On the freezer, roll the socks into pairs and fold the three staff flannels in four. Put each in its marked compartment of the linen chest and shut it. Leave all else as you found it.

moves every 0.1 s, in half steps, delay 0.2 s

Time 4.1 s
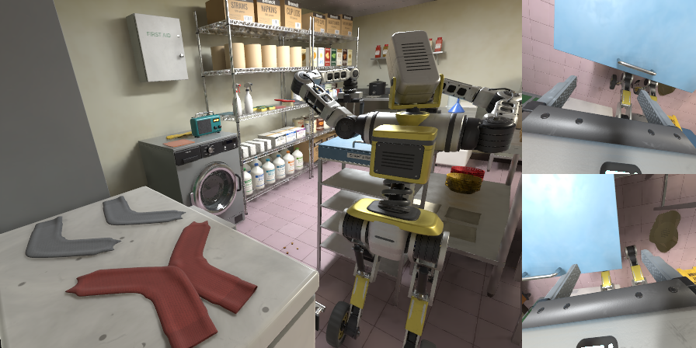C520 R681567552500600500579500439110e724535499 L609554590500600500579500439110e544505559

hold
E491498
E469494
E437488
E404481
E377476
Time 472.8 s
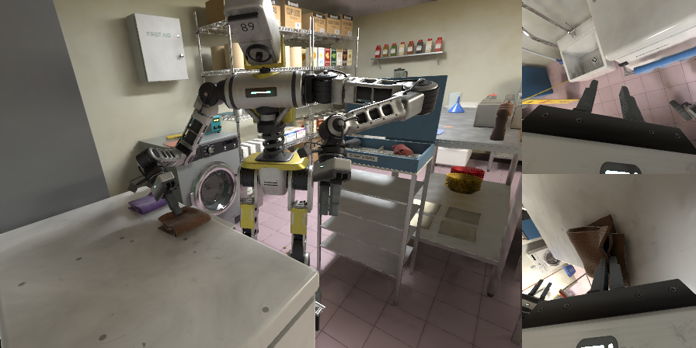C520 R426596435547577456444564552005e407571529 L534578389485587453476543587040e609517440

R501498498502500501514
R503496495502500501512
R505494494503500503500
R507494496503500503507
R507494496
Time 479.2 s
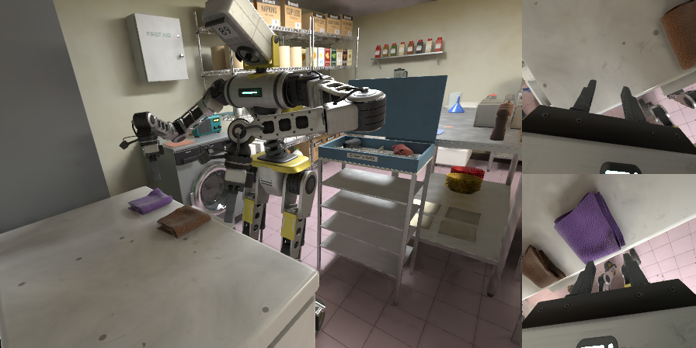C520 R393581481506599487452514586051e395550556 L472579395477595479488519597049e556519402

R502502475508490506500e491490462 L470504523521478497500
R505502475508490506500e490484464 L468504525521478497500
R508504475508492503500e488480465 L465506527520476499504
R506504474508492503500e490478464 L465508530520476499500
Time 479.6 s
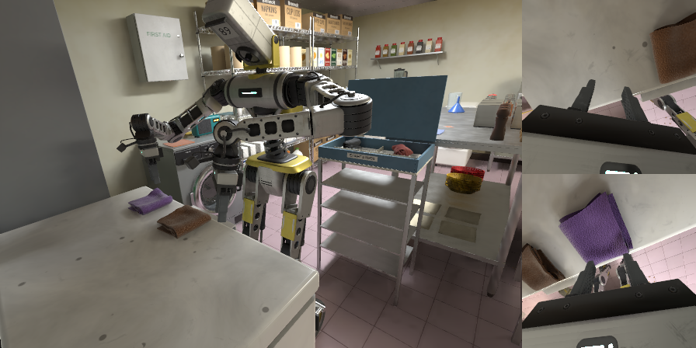C520 R394582476503600494445507583051e393548548 L466580400481598491472503596049e548520400

R506504474508490506500e491478462 L465508530519478497500
R506506471509488508500e493478458 L462508530516476497500
R506510471511488509500e496480456 L459512532513476497500
R507512468511488509500e502486453 L455516533510476497500
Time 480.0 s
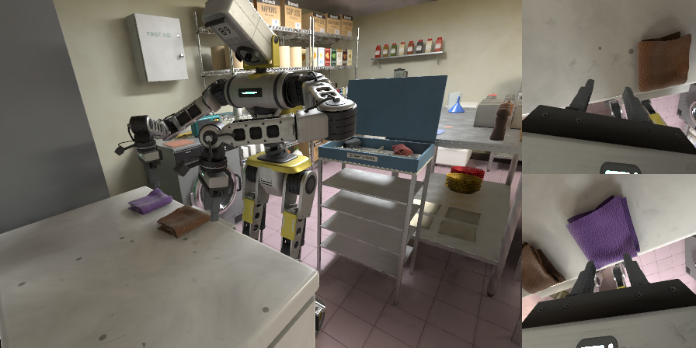C520 R395583470500600500439500580051e390544540 L458582406484599503455490589053e539523400

R508516467509486511500 L453520535510474497503
R508520467509486511500 L452524539510474497500
R511520470509488508504 L450524540510476497497
R509514477508492506500 L459516532507482496500
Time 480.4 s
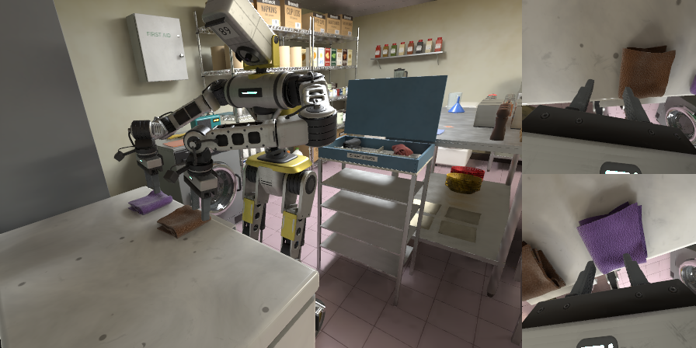C520 R397585463492599508433489573051e391541530 L449585413486599509439484578056e528526402

R505510485504494505500 L474510519504490499500
R502504493 L489504509
hold
R500500500500500500500
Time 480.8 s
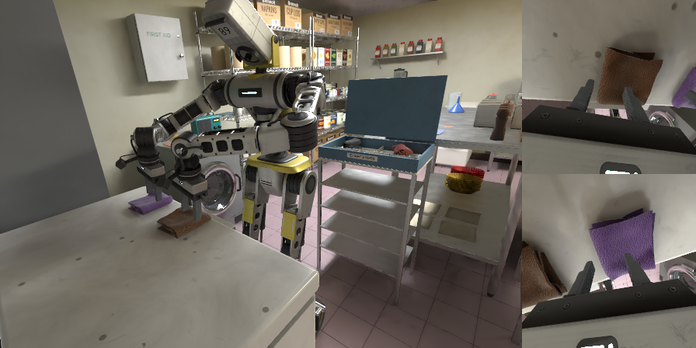C520 R398589458487598513428481567055e394541522 L440589420487598513429481567053e519529405

R500500500500500500503 L500500500500500500500
hold
R500506500500500500495 L500506500
R500514500 L500514500
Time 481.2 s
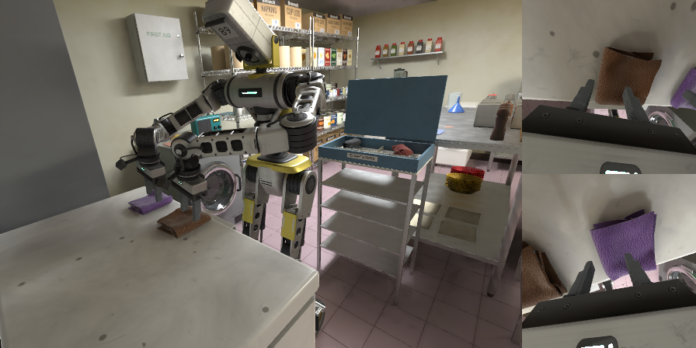C520 R398589458486598513428481567058e394541521 L440589420486598513428481567053e519529405

R498522501 L500522500
R498528501 L500526497
R498530501499500498500 L502530499499500498500
R498530501 L500530500
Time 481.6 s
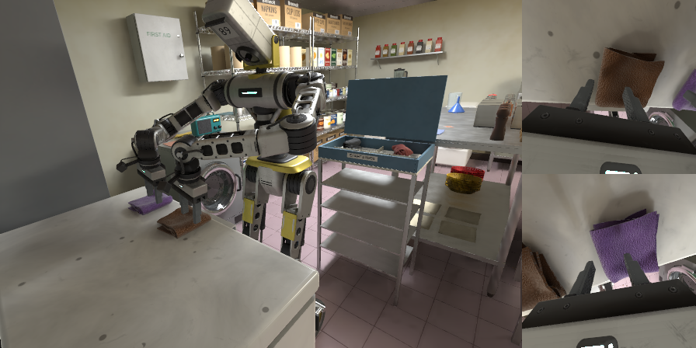C520 R398592458486598513428481567053e394542522 L440592420486598513428481567053e519531405

R498524501 L498522501
R500516500 L499514498
R500508497 L500508500
hold
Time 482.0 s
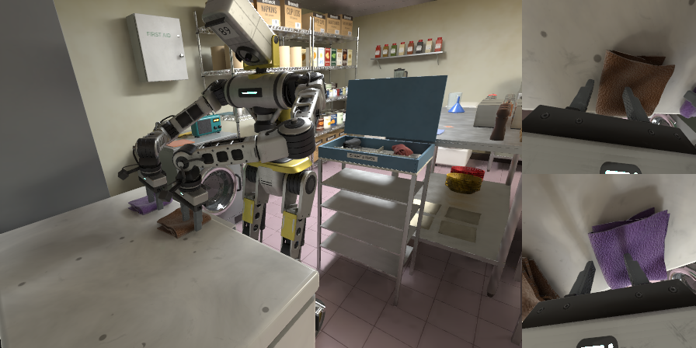C520 R398598458487598513428482567053e395545523 L440597420487598512428482567053e518533407

R500502500
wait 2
R500502500 L500502500
R500504500 L500504500
L500506500
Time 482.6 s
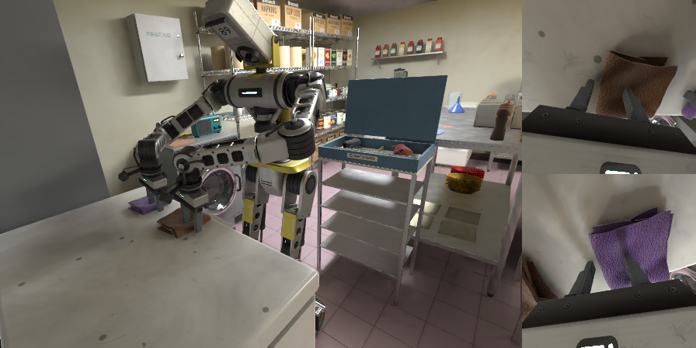C520 R398599458487598512428482567053e395545523 L440598420487598512428482567052e518534407

R500504500 L500506500
R500504500 L500506500
R500504500
R500504500
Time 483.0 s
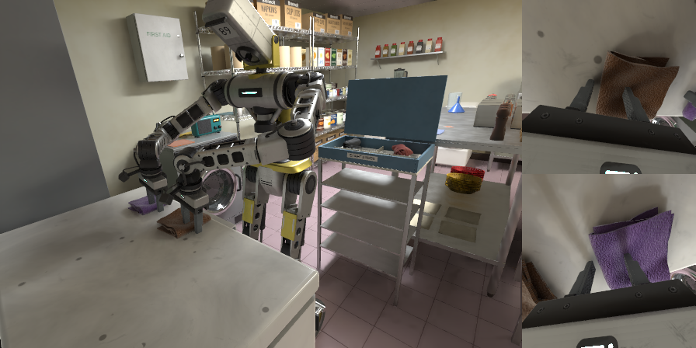C520 R398599458487598512428482567053e395545523 L440599420487598513428482567053e518534407

R500506500 L500504500
hold
L499506498499500498500
hold
R500506500499500498500
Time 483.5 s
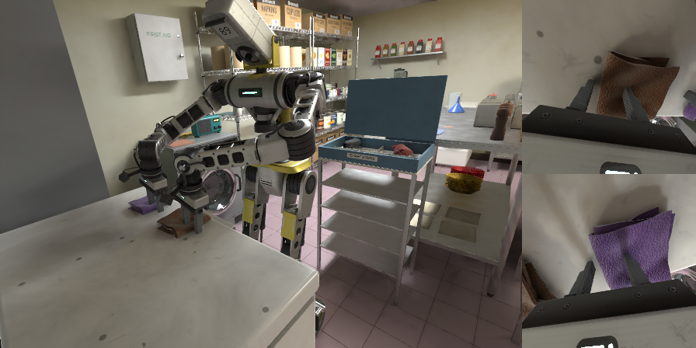C520 R398600458487598513428482567053e396545522 L440599420487598513428482567053e518534407

L500504500
hold
hold
R498504501501500502493 L498504501501498502494
R495504504504500505500 L497506503504498505500
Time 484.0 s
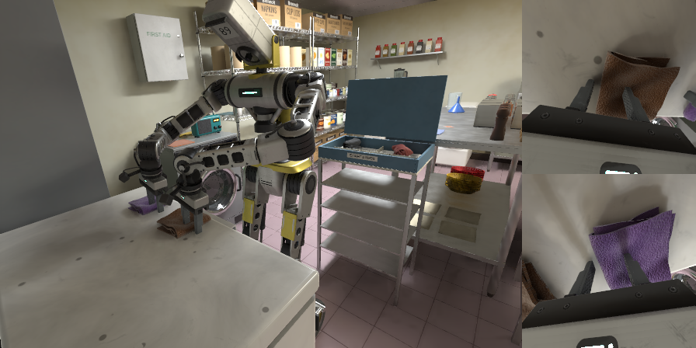C520 R398600458487598512428482567053e395545523 L440600420487598512428482567052e518534407

R494506505507500505494 L497506503505500506494
R494506505508500506494 L495504504507500508494
R494504505507500508494 L495506504507500505494
R492504507507500508494 L494506505507500505500
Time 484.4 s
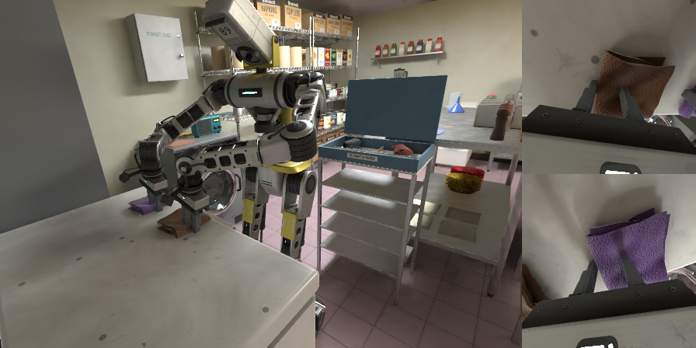C520 R397600459483597516429477566041e396545522 L439600421483597515429477566041e519535407

R492506507505500506494 L494504505505500506494
R494506505505500506494 L492506507505500506500
R492504507505500503494 L495504507505500503494
R492504507505500503494 L495504507505500503500
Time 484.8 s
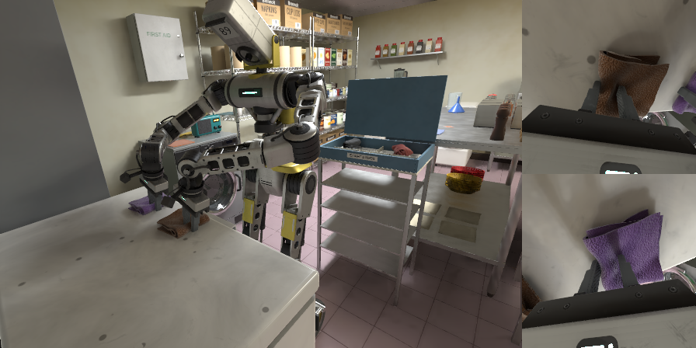C520 R396600459478596520430471565031e396545520 L438600422478596520430470565030e521537407

R492504507503500503494 L495506504503500503494
R494504505 L495504504
R494504505500500500494 L497504503499500498494
L497506503
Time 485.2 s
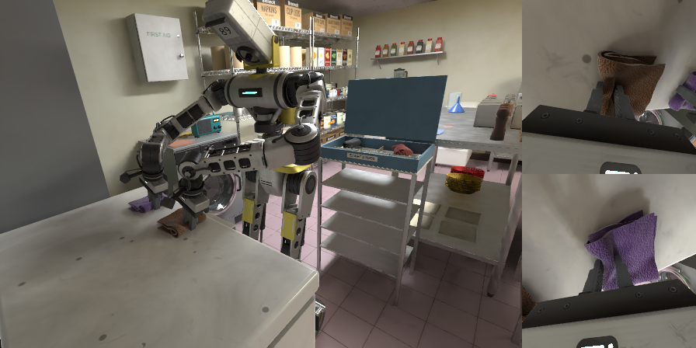C520 R395599461476594522431467564022e396544519 L437599423475594523431467564021e522538407

R497506503502500499494 L498508501499500498494
L498506501
R498506501500500500494 L500506500500500500495
hold
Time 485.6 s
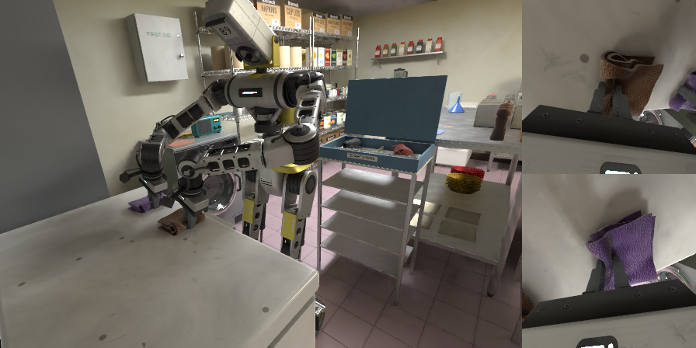C520 R395599461476594523431467564015e396544520 L436599423475594522431467564015e521537407

hold
hold
R498506501502500499495 L502508499500500497495
hold
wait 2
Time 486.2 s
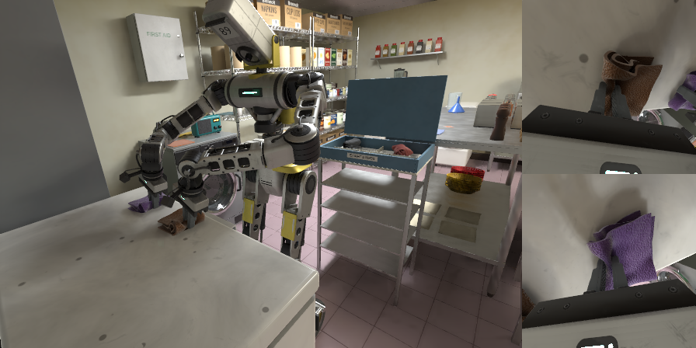C520 R395599461476594523431467564013e396544520 L436599423475594522431466564013e521537407

R500502500499500498500 L502502499
R500496500 L503496497
R500484500 L505486496500502500504
R500472500500500500504e489480502 L506474495501502502500
R499464498e483468499 L508464493503500500504
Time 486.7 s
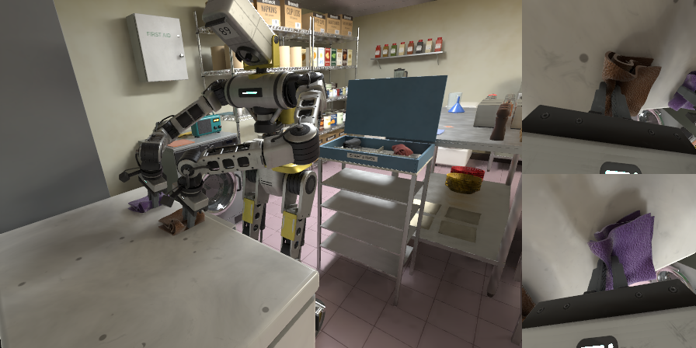C520 R395598461476595522431467564012e396544520 L436598423476594522431467564012e521537407

R499458498500500500504e483462496 L509458495503500500500
R498456501e483460499 L508458493503500503500
R498458501e483458499 L511460491503500503500
R496462501e484458500 L512460492503500503500
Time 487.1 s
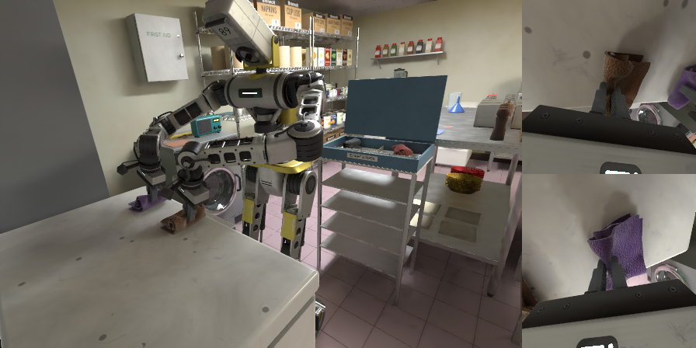C520 R395591461476595522431467564011e393538519 L438591422475594524431466564011e523534405

R496462501e486456499 L512460492
R494462502e487458500 L515462490503500503500
R491462502e489460502 L516464488
R490462501e490460503 L518462487504500502500
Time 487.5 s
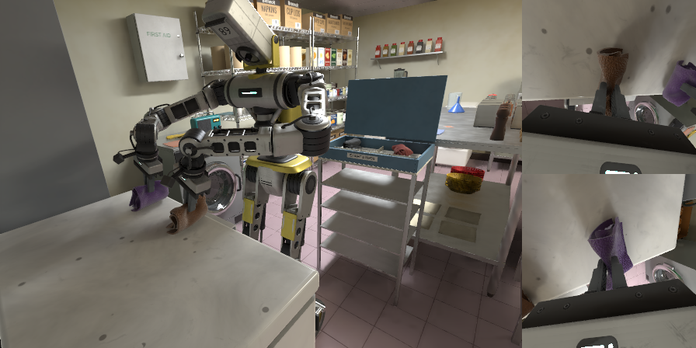C520 R394582461476595522431468564011e390529519 L440582420473593525432463564011e527531403

R491464502e491458502 L520462486
R490464503e491454505 L524464485503502503500
R487464503e492456507 L525466483
R485468505e494462508 L524470485503500503500
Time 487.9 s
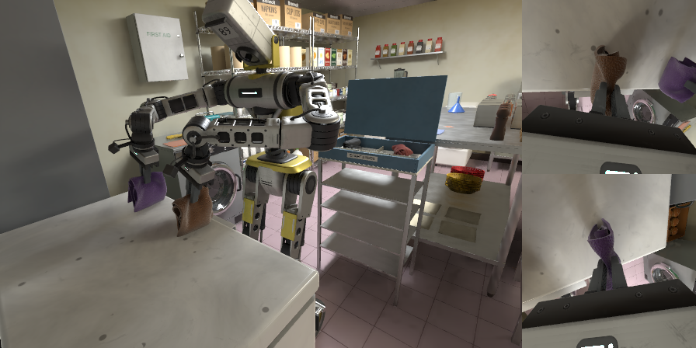C520 R392574462476595522431468564011e387520520 L444574418472592527433461563011e532528402

R485474505e495474510 L519474489
R489482502 L513482491
R493490501 L509488495
R496496501
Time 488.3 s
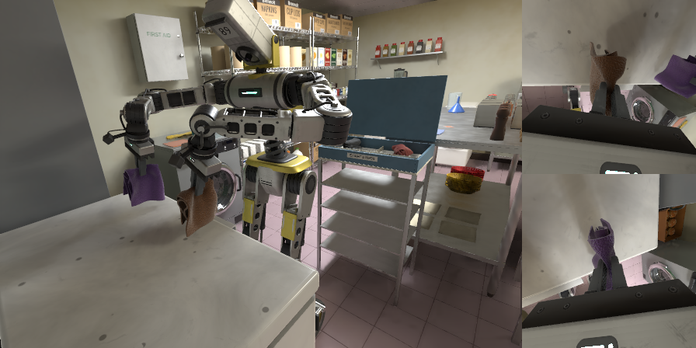C520 R389567463476595522431468564011e386512521 L449568414470591528434459563011e537525401

R498498501
hold
L500500500501500502500
hold
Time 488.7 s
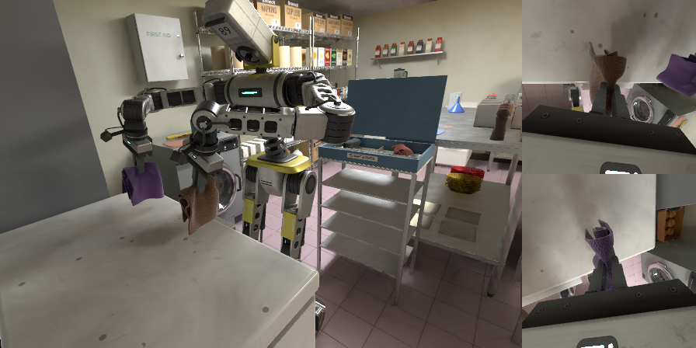C520 R388566463476595522431468564011e386512521 L451566414470591528434459563011e538524401

hold
hold
hold
hold
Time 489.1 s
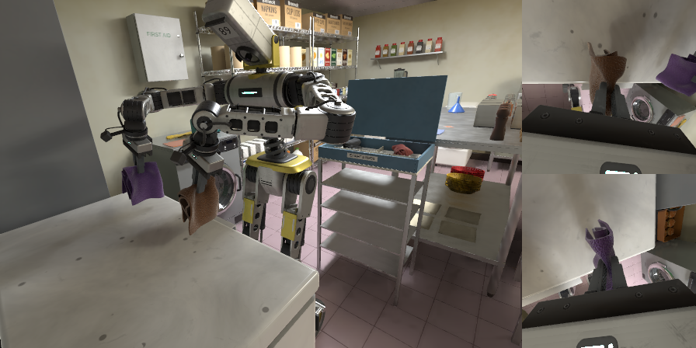C520 R388566463476595522431468564011e386512521 L451566414470591529434458562011e539524401

hold
hold
hold
hold
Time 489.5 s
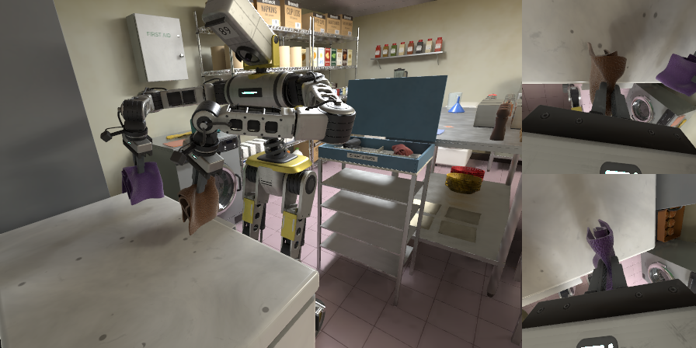C520 R388566463476595522431468564011e386512521 L451566414470591529434458562011e539524401

hold
hold
hold
hold
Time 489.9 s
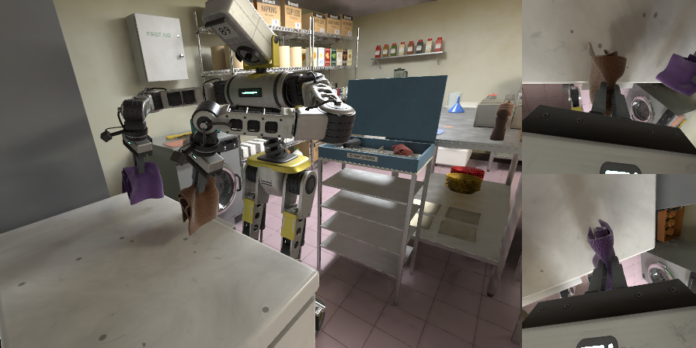C520 R388566463476595522431468564011e386512521 L451566414470591529434458562011e539524401

hold
hold
hold
hold
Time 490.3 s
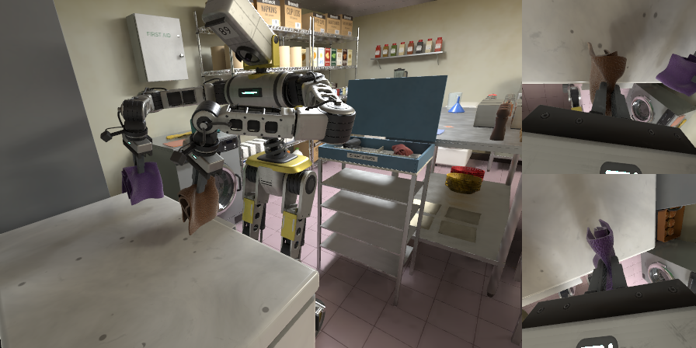C520 R388566463476595522431468564011e386512521 L451566414470591529434458562011e539524401

hold
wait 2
B500500499
B499500494
B497500486
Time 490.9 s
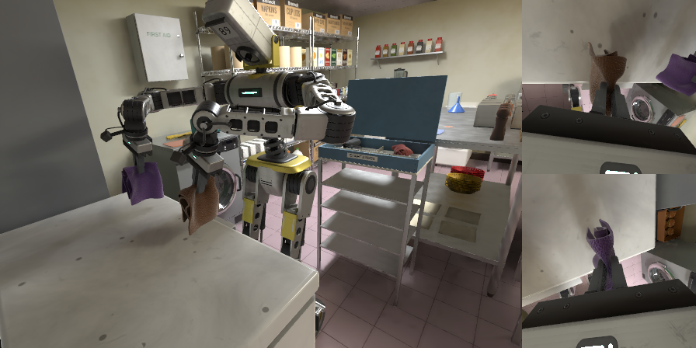C520 R388566463476595522431468564011e386512521 L450566414470591529434458562011e539524401

B494500477
L499500501 B492500470
B491500462
B490501455
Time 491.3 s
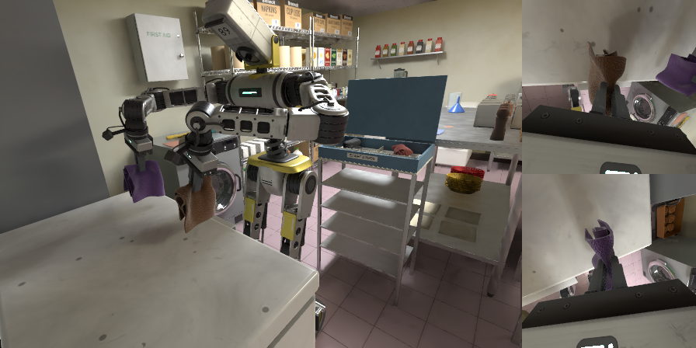C520 R387566470478595523434468568011e387512527 L446566418471591530437458566011e535524400

R499500501 L499500501 B488501449
B487501443
R500498503499502502500 B486501437
B484501431
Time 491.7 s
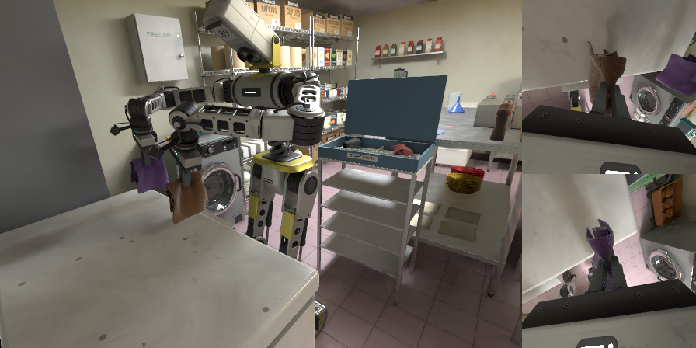C520 R384566491481595526444468576011e392512546 L436566431476591534447458574011e522524401

B483501427
R502500501 B482501424
B482501421
L500500500 B481501419
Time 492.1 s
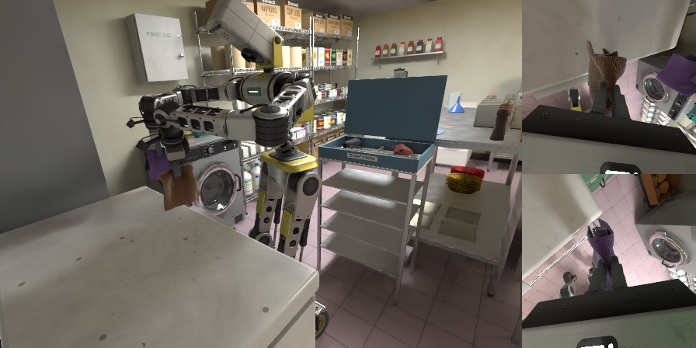C520 R386566522486595529462468587011e405512573 L424566452483591538464458583011e502524405

B481502417
B481502417
B481502417
R500500500 L500500500 B481501418
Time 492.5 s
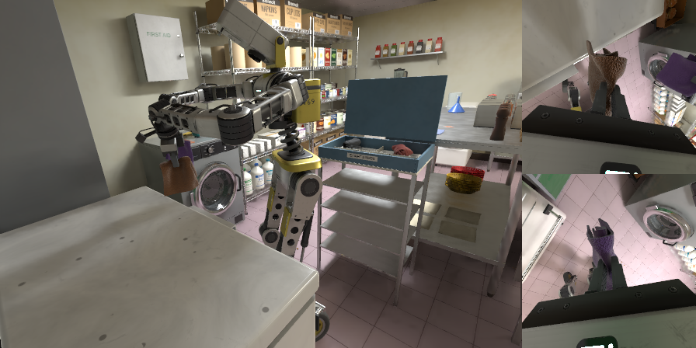C520 R396566557494595532485468593011e427512602 L416566480493591541485458590011e481524415

B482501419
B482501422
B483501425
B484501429
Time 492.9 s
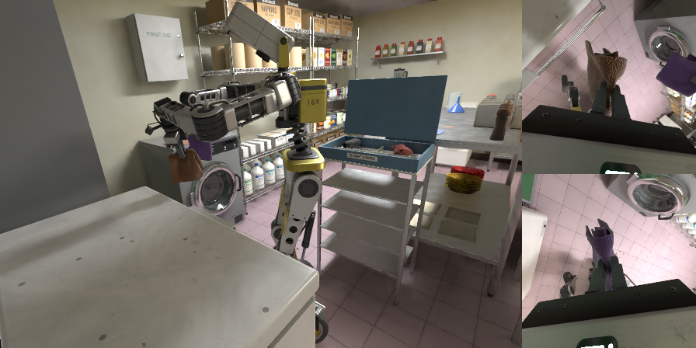C520 R415566588502595532508468594011e456512624 L415566509504591542508458591011e461524430

B485501433
B486501439
B487501445
B488501451
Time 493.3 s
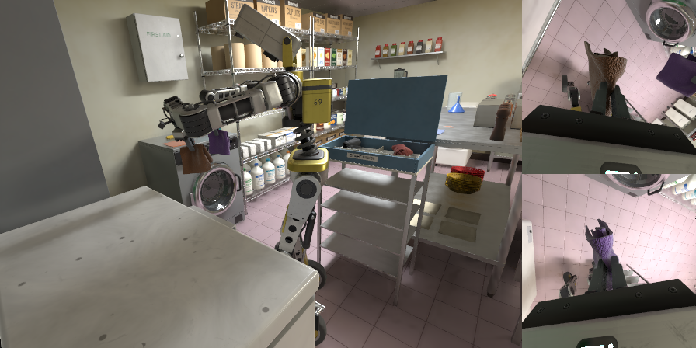C520 R436566611509595531528468591011e485512638 L420566533512591540526458587011e448524446

L499500498 B490500458
B492500465
R497500499 L499500498 B494500473
B496500481
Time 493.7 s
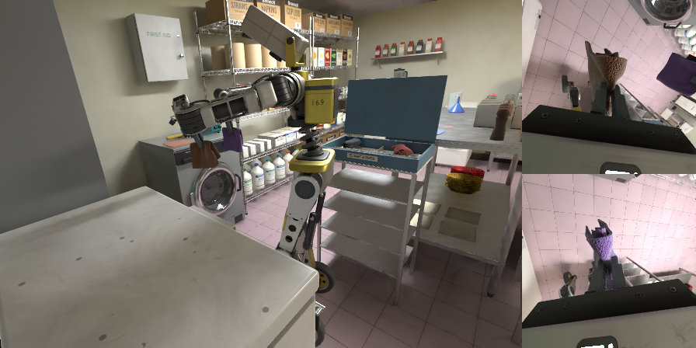C520 R454566623513595530540468586011e506512643 L426566548518591538538458582011e442524459

B498500489
R499500498 L499500498 B499500495
B500500495
B500500489
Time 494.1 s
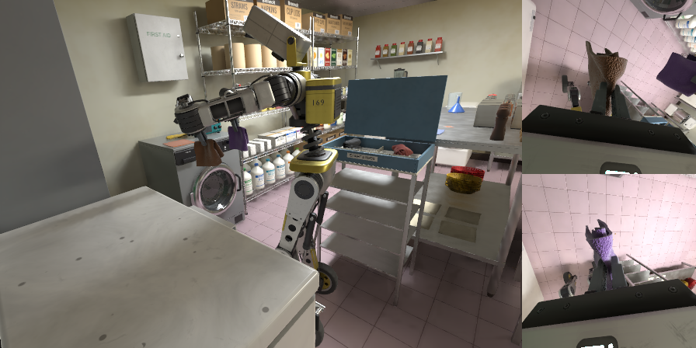C520 R460566627515595529544468584011e515512644 L428566553520591537543458580011e439524465

B500500481
B500500474
R501500502 L501500502 B500500467
B500500461
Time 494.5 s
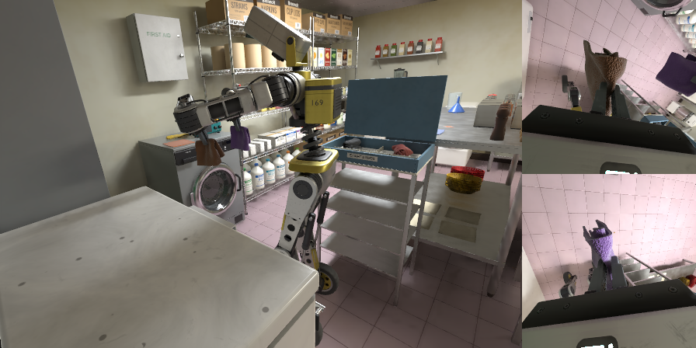C520 R464566630516595528548468582011e519512645 L429566558521591536546458578011e437524468

B500500455
L501500502 B500500448
B500500442
R501500502 B500500438
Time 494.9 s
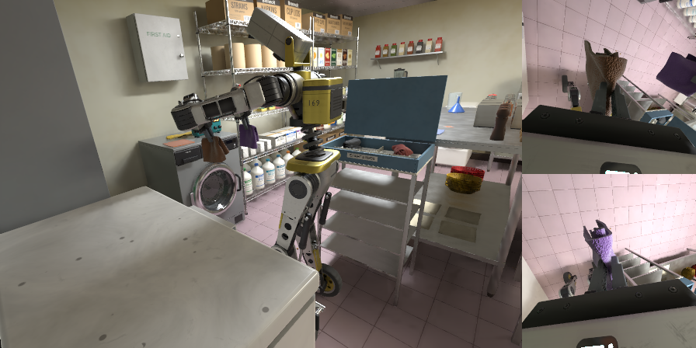C520 R477566639519595526558468575011e532512647 L434566572526591533555458572011e431524481

B500500434
B500500429
B500500425
L501498501 B500500422
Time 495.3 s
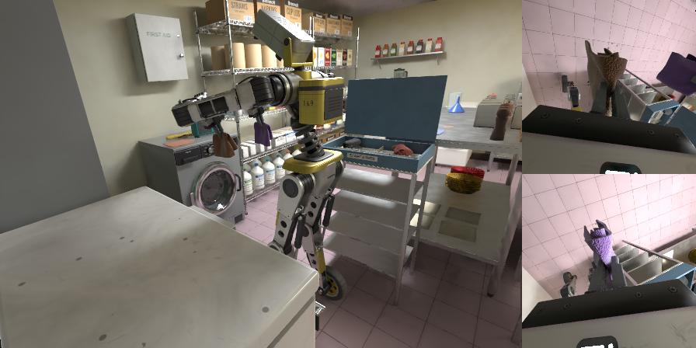C520 R500566650524595522571468563011e555512648 L445566593531591528568458560011e424524503

B500500420
R501498498 B500500418
L500500500 B500500416
B500500415
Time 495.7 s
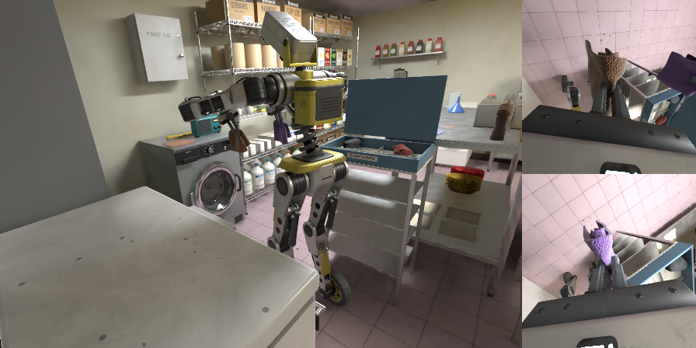C520 R530566658528595516584468544011e583512642 L463566615537591519580458542011e422524532

R502500501 B500500415
B500500416
R500500500 B500500418
B500500420
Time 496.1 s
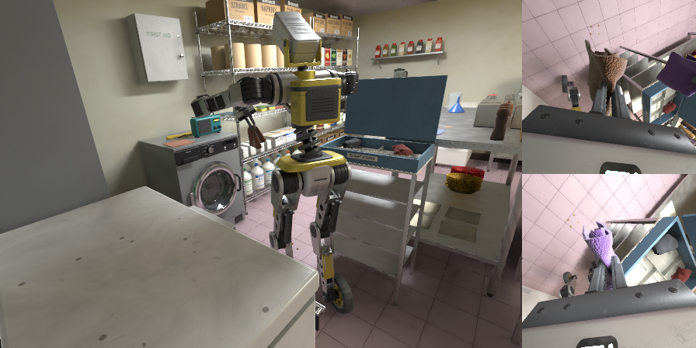C520 R564566657531595508592468521011e611512629 L488566633541591509588458521011e427524563

B500500422
B500500424
B500500428
B500500432
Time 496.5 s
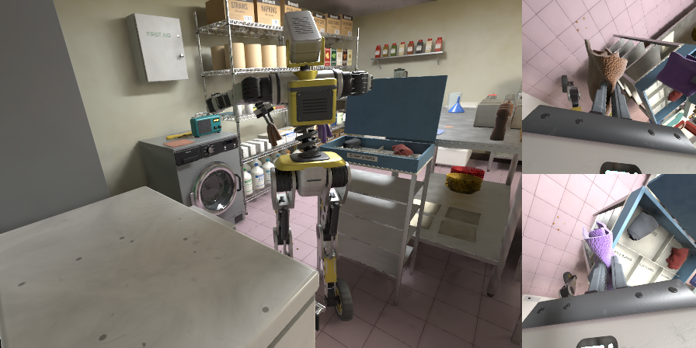C520 R594566649532595500595468499010e633512610 L515566644542591499591458499011e439524591

B500500437
B500500442
R498500500 L498500500 B500500447
B500500453
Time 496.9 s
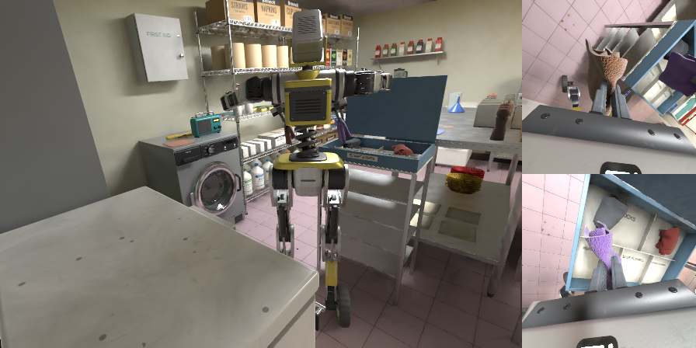C520 R618566637532595494592468480010e648512590 L539566647541591491589458481011e455524611

B500500459
B500500466
B500500473
B500500480
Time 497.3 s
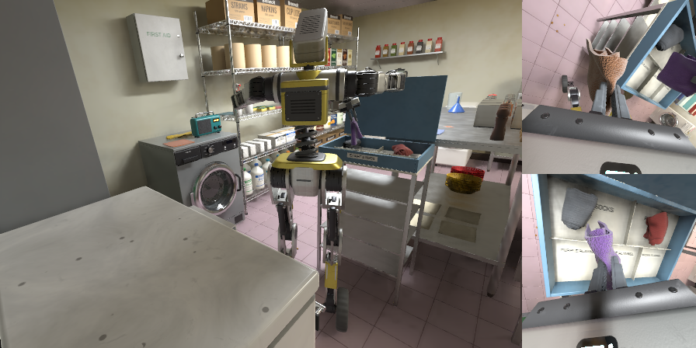C520 R632566626531595489589468467010e656512574 L555566647539591485585458469011e468524623

R499498503 L497500499 B500500487
B500500494
R498500501 L498500501
R498500501
